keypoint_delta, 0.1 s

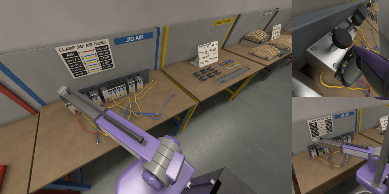R -539 746 599, -17 98 -11, 83 21 51, 0, tips 19 36 105, 19 57 103, 7 33 70, -7 29 64, -17 31 56. Base. Camera 838, 0 73 68, 100 0 0

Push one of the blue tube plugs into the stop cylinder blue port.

R502500497496500499503501503t500499500i500501500m500500500r500499499l500500501
